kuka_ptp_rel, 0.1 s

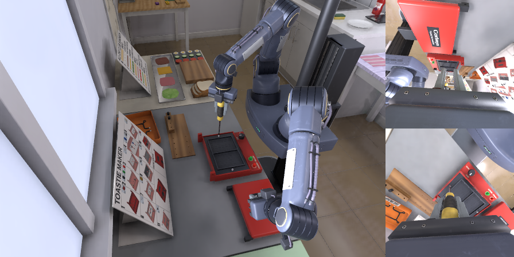R joints -76 47 -50 93 19 66 154, 380 59 1021, -1 -2 -100, -76 65 0, 29. L joints 28 39 -41 63 36 108 27, 387 485 1007, 0 -70 -71, 100 0 0, 18. Torso joints 525. Base. Camera 662 840 1691, -14 -71 -69, -98 20 -1

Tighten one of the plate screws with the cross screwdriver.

R: PTP_REL {A1 1.37, A2 -1.47, A3 2.44, A4 0.53, A5 -1.98, A6 -0.87, A7 -7.98}
R: GRIP(0.3)
